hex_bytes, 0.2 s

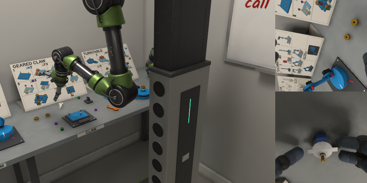R 100 680 1848, 0 100 0, 42 0 -91, 47, tips 0 -33 129, 12 31 130, -12 31 130. L -464 470 1178, -68 56 47, 46 83 -32, 126, tips 0 75 145, 12 -74 147, -12 -74 147. Base. Camera 692, 0 39 92, 100 1 0

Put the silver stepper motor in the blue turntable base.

809806815800800800A1B800800800800800800800800800800800800800800800000800800800800800800800800800800800800
